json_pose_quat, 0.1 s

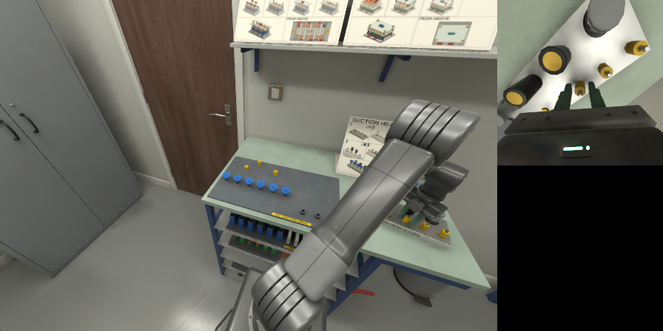R 524 -389 931, 0 0 -100, -74 -67 0, 32. Base. Camera -88 29 1533, 73 28 -63, 36 -93 0
{"arm": {"position": [0.524, -0.389, 0.931], "rotation": [0.000, -0.915, 0.404, 0.002], "gripper": 0.032}, "base": [0.000, 0.000, 0.000]}

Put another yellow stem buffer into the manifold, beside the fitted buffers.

{"arm": {"position": [0.524, -0.389, 0.935]}}
